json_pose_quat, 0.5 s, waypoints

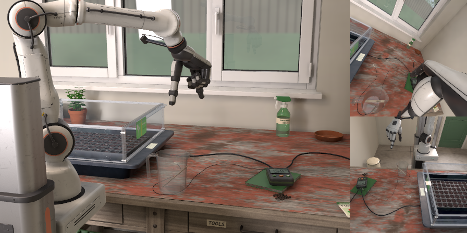R 405 -335 364, 0 0 -100, 90 -44 0, 99, tips 21 -16 175, 22 146 177, 9 62 106, -14 57 94, -31 56 84. Camera -1033 -688 628, 94 26 -22, 27 -96 -1
{"arm": {"position": [0.405, -0.335, 0.364], "rotation": [0.001, -0.848, -0.530, 0.000], "gripper": 0.099, "thumb": [0.021, -0.016, 0.175], "index": [0.022, 0.146, 0.177], "middle": [0.009, 0.062, 0.106], "ring": [-0.014, 0.057, 0.094], "little": [-0.031, 0.056, 0.084]}}

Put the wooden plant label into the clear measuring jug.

{"arm": {"position": [0.405, -0.334, 0.364], "gripper": 0.098, "index": [0.022, 0.148, 0.177], "little": [-0.030, 0.056, 0.083]}}
